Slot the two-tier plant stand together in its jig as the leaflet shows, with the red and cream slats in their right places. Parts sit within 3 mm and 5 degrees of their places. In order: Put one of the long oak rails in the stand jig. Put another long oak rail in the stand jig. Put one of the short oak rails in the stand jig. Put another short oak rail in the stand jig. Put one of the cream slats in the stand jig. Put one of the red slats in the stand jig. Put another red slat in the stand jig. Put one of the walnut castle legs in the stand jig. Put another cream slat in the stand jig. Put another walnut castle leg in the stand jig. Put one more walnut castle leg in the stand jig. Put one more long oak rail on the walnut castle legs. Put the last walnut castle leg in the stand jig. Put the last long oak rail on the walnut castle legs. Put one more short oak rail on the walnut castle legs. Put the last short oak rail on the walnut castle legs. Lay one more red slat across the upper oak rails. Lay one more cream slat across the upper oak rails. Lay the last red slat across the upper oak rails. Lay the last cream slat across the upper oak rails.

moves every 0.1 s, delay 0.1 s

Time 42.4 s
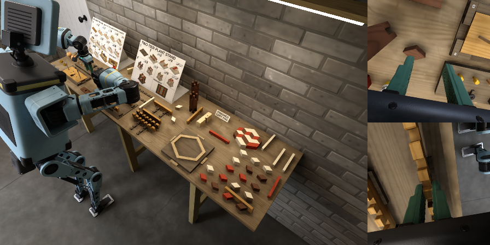C548 R376757528501600499434500425011e430689475 L331743596500600500424500565044e256670599

hold
hold
R500500499
hold
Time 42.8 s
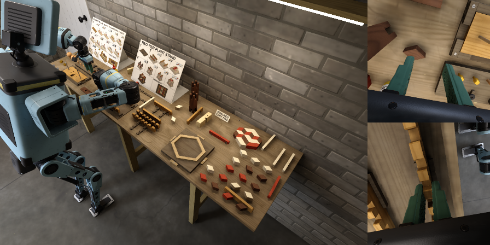C548 R376759528501600499434500425011e430690475 L331743596500600500424500565044e256670599

R500501500
R500504501
R500507501
R500510500
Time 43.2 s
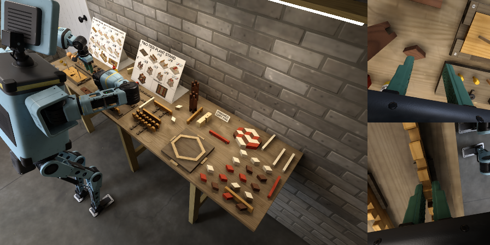C548 R377761528501600499434500425011e430691475 L331743596500600500424500565044e256670599

R500511500
R500508500
hold
hold
